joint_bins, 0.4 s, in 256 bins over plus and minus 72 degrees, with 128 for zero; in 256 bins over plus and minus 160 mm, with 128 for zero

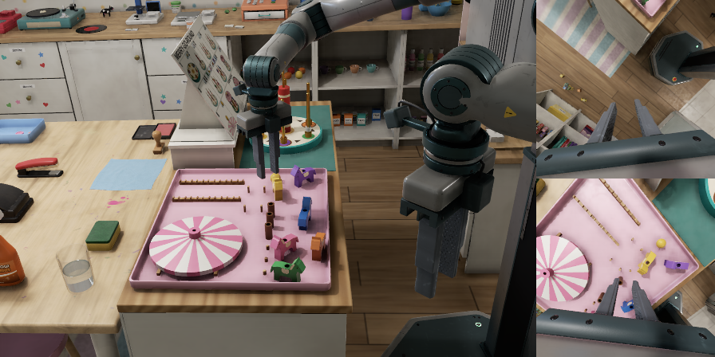R joints 62 41 -81 106 -113 87 126, 552 -205 888, -1 -1 -100, -88 -48 1, 30. L joints 36 87 -30 129 91 -96 170, 397 474 1094, 0 0 -100, -78 -63 0, 42. Torso joints 823. Base. Camera 647 1000 1570, -7 -86 -50, -99 11 -5

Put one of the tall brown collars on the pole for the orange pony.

124 125 126 123 123 124 127 60 128 128 128 128 128 128 128 83 128 128 128 128
